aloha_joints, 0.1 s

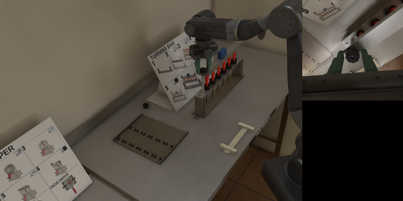R joints -37 29 70 0 81 -150, 511 259 233, 0 0 -100, 12 -99 0, 39. Torso joints 405. Base. Camera -615 655 962, 80 -11 -59, -20 -98 -9
[-0.645, 0.511, 1.221, 0.002, 1.406, -2.618, 0.35, 0.405, 0.000, 0.000, 0.000]

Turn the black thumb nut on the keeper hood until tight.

[-0.646, 0.512, 1.219, 0.001, 1.410, -2.618, 0.19, 0.405, 0.000, 0.000, 0.000]
